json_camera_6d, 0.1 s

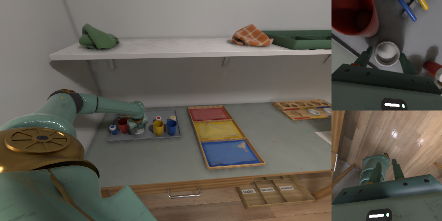R 408 397 281, 4 75 66, 75 41 -51, 30. L -178 123 796, -14 61 78, 83 -36 44, 76. Base. Head 41 39. Camera 628, 0 -78 -63
{"right": {"position": [0.408, 0.397, 0.281], "rotation": [0.658, -0.513, 0.551, 0.752, 0.413, -0.513], "gripper": 0.030}, "left": {"position": [-0.178, 0.123, 0.796], "rotation": [-0.545, -0.704, 0.455, 0.826, -0.358, 0.435], "gripper": 0.076}, "base": [0.000, 0.000, 0.000], "head": [0.722, 0.682]}

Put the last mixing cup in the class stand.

{"right": {"position": [0.408, 0.397, 0.281], "rotation": [0.658, -0.513, 0.551, 0.752, 0.413, -0.513], "gripper": 0.030}, "left": {"position": [-0.178, 0.123, 0.797], "rotation": [-0.546, -0.704, 0.455, 0.826, -0.360, 0.434], "gripper": 0.070}, "base": [0.000, 0.000, 0.000], "head": [0.721, 0.682]}
